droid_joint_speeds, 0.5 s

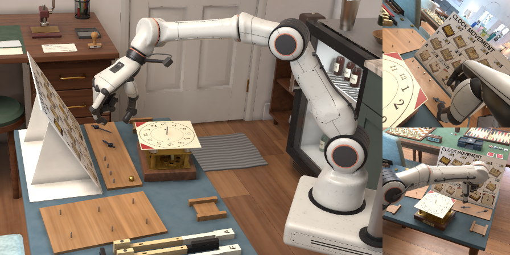R joints 2 30 73 18 71 -89, 743 108 95, 1 4 -100, 59 81 3, 35, tips 22 26 169, 23 102 161, 8 62 106, -14 57 94, -30 55 85. Torso joints 345. Base. Camera 71 1614 913, 25 -86 -45, -95 -31 7

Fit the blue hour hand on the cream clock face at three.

[0.02, 0.17, -0.05, 0.09, 0.01, -0.26, 0.89, 0.004, 0.026, -0.014, 0.001, -0.016, -0.001, 0.000, 0.000, 0.000, 0.000, 0.000, 0.000, 0.000, 0.000, 0.000, 0.000, 0.000, 0.000, 0.000]
